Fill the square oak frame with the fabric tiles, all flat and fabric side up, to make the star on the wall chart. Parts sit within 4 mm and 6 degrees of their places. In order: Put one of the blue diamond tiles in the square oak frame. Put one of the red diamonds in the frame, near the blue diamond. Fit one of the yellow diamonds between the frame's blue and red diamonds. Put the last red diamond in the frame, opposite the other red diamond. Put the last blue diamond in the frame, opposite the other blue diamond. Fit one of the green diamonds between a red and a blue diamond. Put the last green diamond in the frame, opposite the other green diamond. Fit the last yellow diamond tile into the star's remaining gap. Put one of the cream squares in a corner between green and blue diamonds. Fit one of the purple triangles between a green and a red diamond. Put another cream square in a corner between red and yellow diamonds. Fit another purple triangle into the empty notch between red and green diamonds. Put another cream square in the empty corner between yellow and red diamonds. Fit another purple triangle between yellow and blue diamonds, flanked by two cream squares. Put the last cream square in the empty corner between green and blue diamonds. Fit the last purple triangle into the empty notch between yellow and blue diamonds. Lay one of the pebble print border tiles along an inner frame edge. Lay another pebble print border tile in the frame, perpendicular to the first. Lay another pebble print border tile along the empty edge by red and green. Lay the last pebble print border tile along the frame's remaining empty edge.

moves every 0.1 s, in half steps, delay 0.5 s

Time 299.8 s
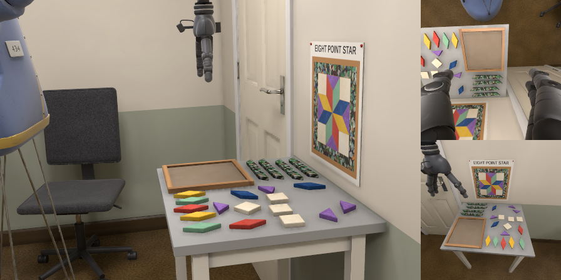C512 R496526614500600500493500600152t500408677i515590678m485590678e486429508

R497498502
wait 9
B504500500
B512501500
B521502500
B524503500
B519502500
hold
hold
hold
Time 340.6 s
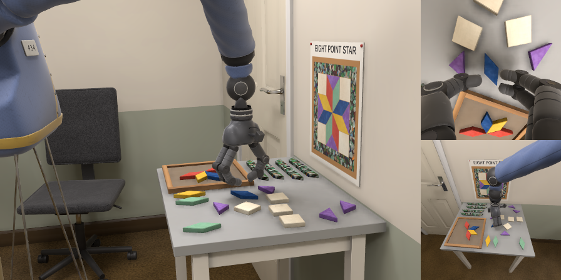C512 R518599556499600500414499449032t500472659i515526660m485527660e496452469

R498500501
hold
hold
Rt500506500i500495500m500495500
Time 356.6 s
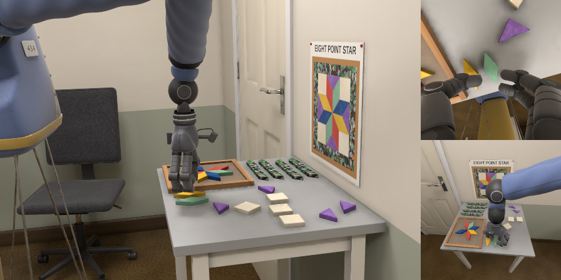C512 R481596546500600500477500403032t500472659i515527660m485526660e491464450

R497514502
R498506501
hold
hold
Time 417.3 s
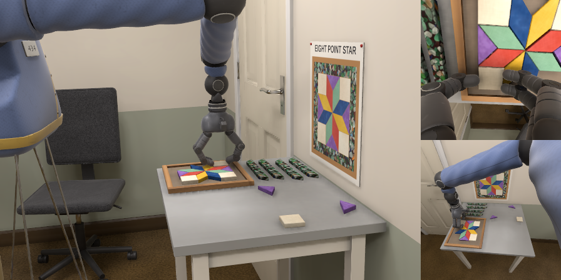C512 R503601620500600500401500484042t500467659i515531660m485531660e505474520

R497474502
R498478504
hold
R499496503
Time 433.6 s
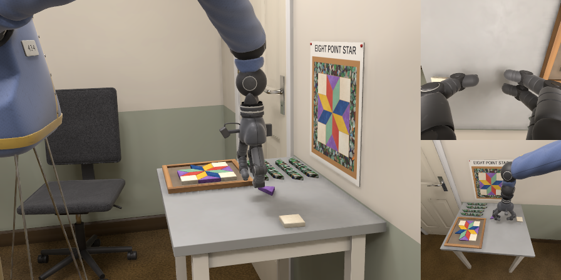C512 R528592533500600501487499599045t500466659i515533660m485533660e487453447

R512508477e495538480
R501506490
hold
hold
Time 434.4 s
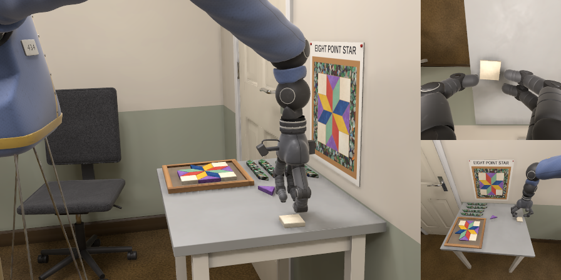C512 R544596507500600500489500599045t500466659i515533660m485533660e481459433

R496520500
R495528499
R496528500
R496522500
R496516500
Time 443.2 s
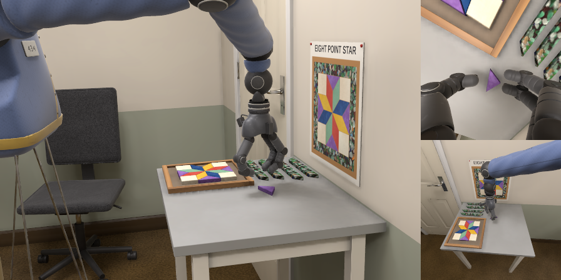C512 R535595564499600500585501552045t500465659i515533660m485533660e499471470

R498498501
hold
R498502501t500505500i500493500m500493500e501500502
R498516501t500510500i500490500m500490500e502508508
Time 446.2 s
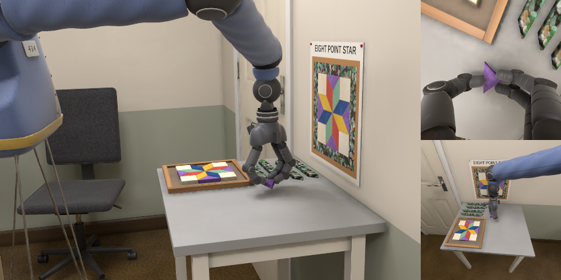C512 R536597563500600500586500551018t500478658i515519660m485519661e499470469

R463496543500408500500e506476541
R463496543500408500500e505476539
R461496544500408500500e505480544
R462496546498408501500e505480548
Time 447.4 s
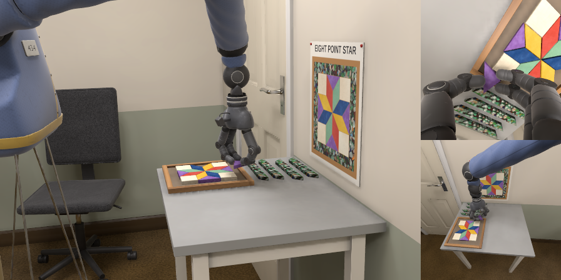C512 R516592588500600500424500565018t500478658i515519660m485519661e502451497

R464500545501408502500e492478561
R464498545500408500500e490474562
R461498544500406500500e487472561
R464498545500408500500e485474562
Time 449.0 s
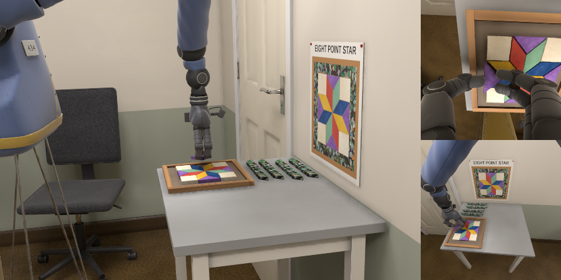C512 R489596622500600500517500401018t500478658i515519660m485519661e494436541

R497502502
R496510500
R496516500
R497516502
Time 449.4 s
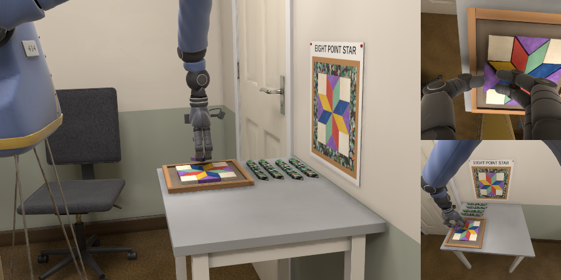C512 R489596622500600500517500401018t500478658i515519660m485519661e494437541

R497514502
R498508497
R499502494
R500500496
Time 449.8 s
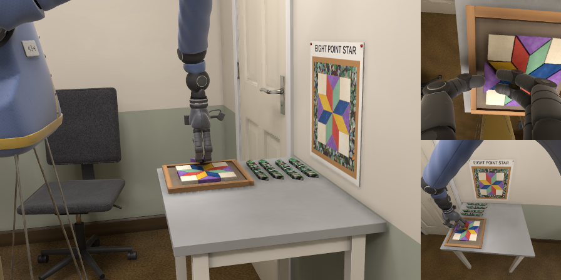C512 R488599621500600500516500401018t500478658i515519660m485519661e495438541

R501500497
hold
hold
Rt500504499i500496498m500496498
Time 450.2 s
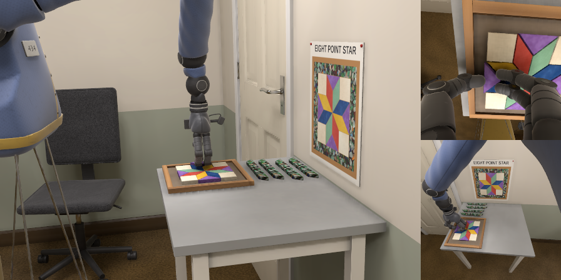C512 R488601621500600500516500401018t500478658i515519660m485519661e495440541

Rt500502499i500498499m500498499
Rt500499500i500501500m500501500
Rt500498500i500502500m500502500
Rt500497500i500504500m500504500
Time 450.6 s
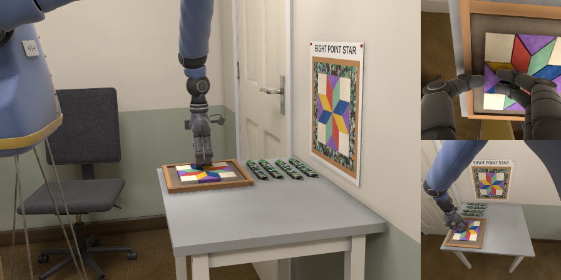C512 R488601620500600500516500401018t500478658i515519660m485519661e496440541

Rt500498500i500504500m500504500
hold
hold
hold
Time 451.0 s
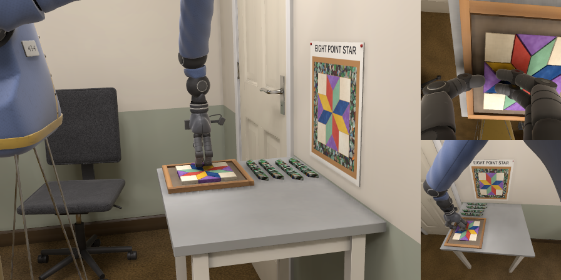C512 R488601620500600500516500401019t500477659i515519660m485519660e496440541

R497490499
R497482499
R505472501500508500500
R519466500500518500500
R551470496500544500500
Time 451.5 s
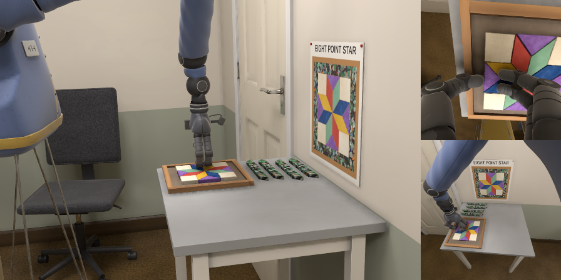C512 R488601620500600500516500401025t500475659i515523660m485523660e496440541

R583478491500570500500e514518461
R604488487500586500500e518534459
R613496487500594500500e520548463
R616504488500596500500e520556467
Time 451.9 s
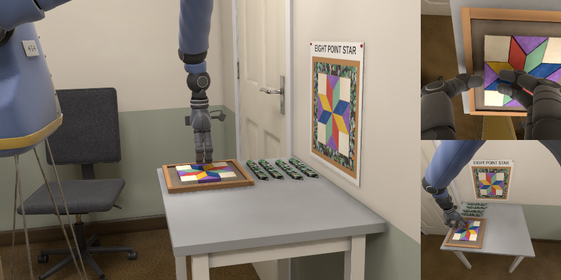C512 R491596620500600500510500400025t500475659i515523660m485523661e495437538

R617506489499596498500
R612508490499592498500
R605508494499586498500
R579508495498564497500
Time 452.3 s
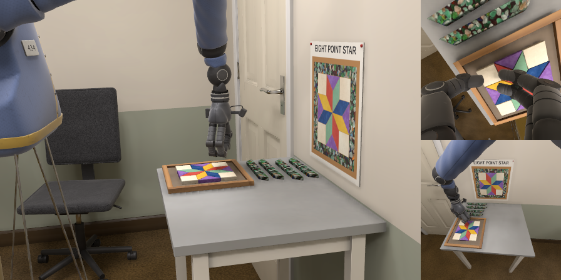C512 R512593617499600500450500413025t500475659i515523660m485523661e499443529

R546508499498538497500
R518504503501518497500
R505500504
hold
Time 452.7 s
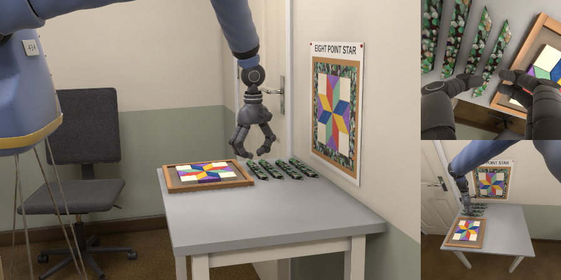C512 R537595615498600501406499466025t500475659i515523660m485523661e502456525

hold
R497514502
R496526500
R497530499
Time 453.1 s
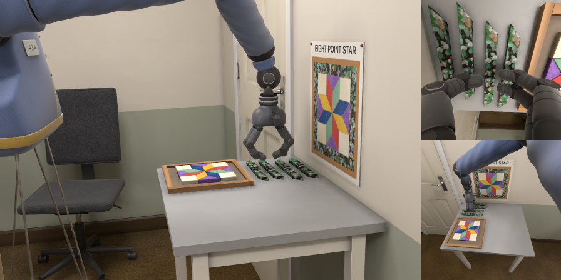C512 R544597614499600501401499484025t500475659i515523660m485523661e503460525

R498528501e501522513
R498520504
R498510504
R497504502
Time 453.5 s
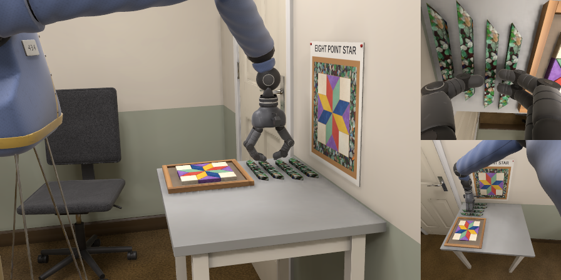C512 R544600614500600501401500484025t500475659i515523660m485523661e503463526

hold
hold
Rt500506500i500496500m500496500
R498502501499500498500t500507500m500495500
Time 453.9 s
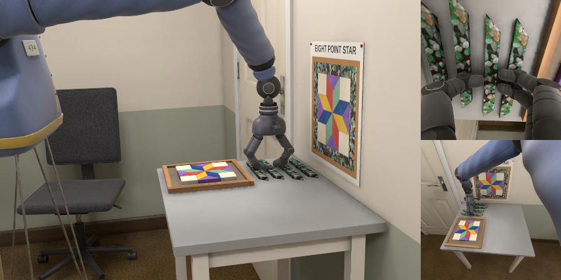C512 R544605615500600501401500484025t500475659i515523660m485523660e503465527

Ri500495500
Rt500499500i500501501m500500501
Rt500501498i500499499m500499499
Rt500503497i500498498m500498498
Rt500505497i500497498m500497498
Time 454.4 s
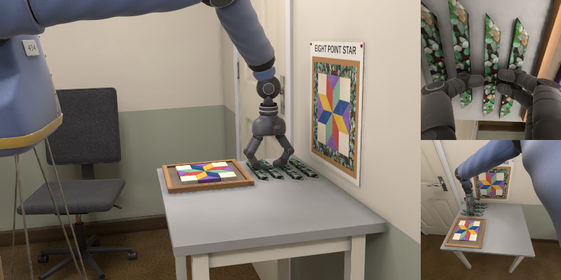C512 R544605615499600501401499484020t500478659i515521660m485521660e503465527

R498496501i500497499m500497499
R497488499
R496474500
R496460500i500496499m500496499
R486456499
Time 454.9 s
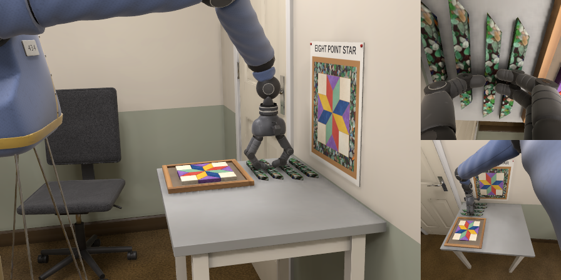C512 R544605615500600500401500484018t500479658i515520659m485519659e503465527

R471458494
R443470482
R418486472e501482458
R402500472e501488458
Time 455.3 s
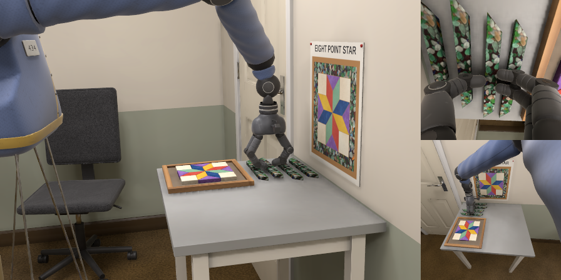C512 R544602614500600500401500484018t500479658i515520660m485520660e503462526

R401502475
R428504484
R461506493
R486506499
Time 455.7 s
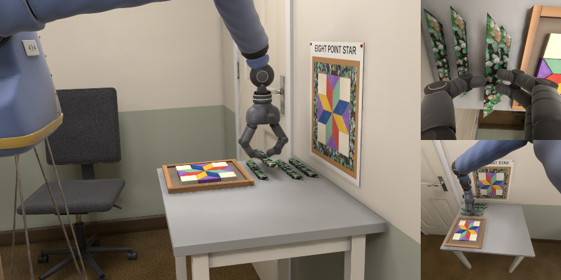C512 R535594611501600500401501484018t500479658i515520660m485520660e503456518

R496504500
hold
hold
hold
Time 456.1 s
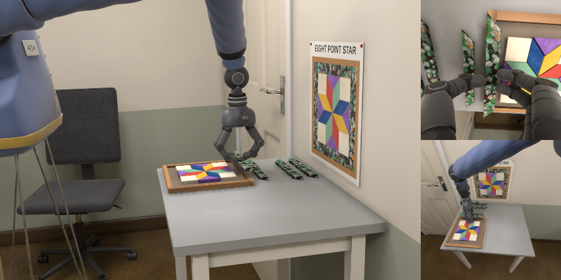C512 R518595607501600501401501484018t500479658i515520660m485520660e503456513

R497506502
R497516502
R497518502
R497514502
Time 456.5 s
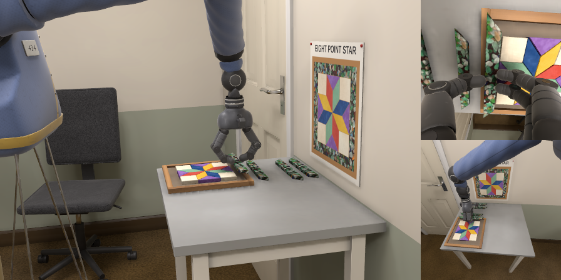C512 R517596606500600500401500484018t500479658i515520660m485520660e503456513

R495508503
R493502504
R494498501
R496498500
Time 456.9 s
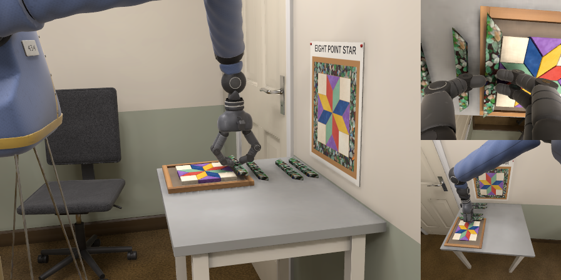C512 R517599606500600500401500484018t500479658i515520660m485520660e503458513

R497500502
R497502502
hold
hold
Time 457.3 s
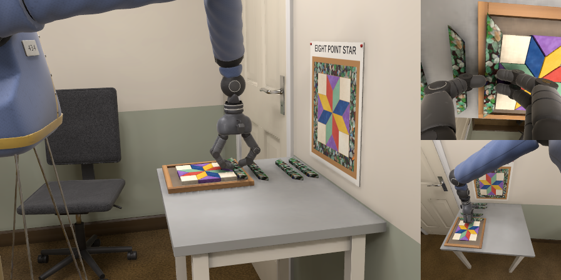C512 R516601606500600500401500484018t500479658i515520660m485520660e504459513

hold
Rt500502499i500498499m500498499
Rt500501500i500499500m500499500
R498494501t500498500i500502500m500502500
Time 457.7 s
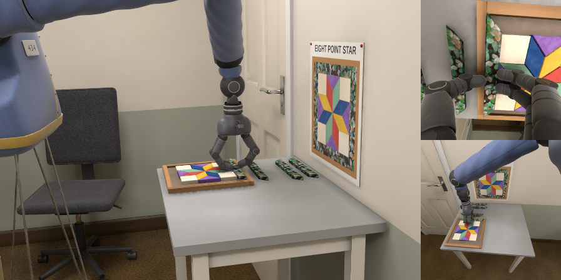C512 R515601606500600500401500484018t500479658i515520660m485520660e504460513

R497486502
R506480506
R520474511499500503500
R544476520498502508500e498494524
R575484532497504511500e498508552
R576494534497504511500e499516557
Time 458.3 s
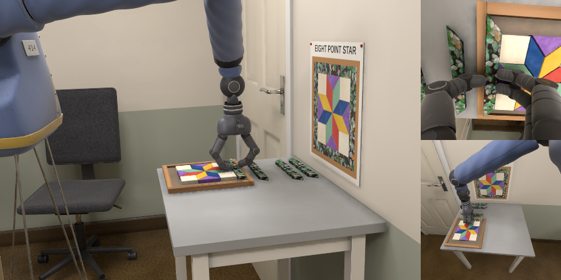C512 R515600606500600500401500484020t500478658i515521660m485521660e503459513

R555500526498502508500
R529500513
R508500505500500500500
hold
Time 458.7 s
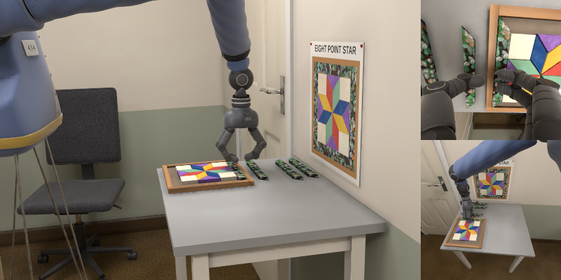C512 R525596611495600499401495485022t500477658i515522660m485522660e503458519

hold
hold
hold
hold
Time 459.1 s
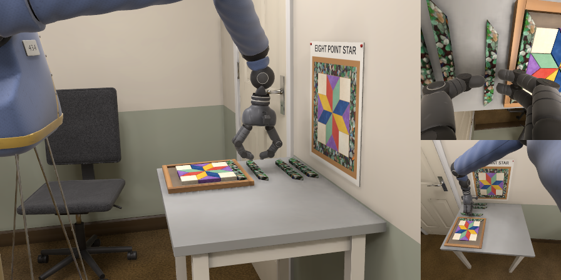C512 R533596614490600498401490486022t500477658i515522660m485522660e503460525

R498514501
R498530501
R497534502
R498530501
R498520501
R497512502
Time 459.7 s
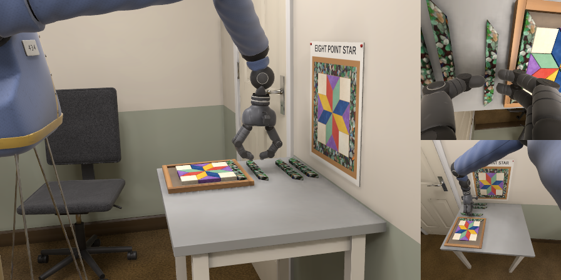C512 R533597614491600499401490486022t500477658i515522660m485522660e503461525

R497504502
hold
hold
Rt500505500i500496500m500496500
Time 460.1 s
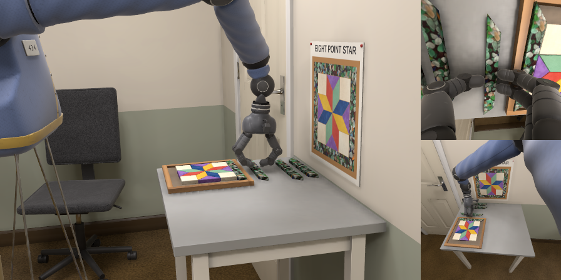C512 R533604614490600498401490486022t500477658i515522660m485522660e503466526

Rt500506500i500495500m500495500
Ri500495500m500495500
Rt500501499i500499499m500499499
Rt500502498i500498498m500498498
hold
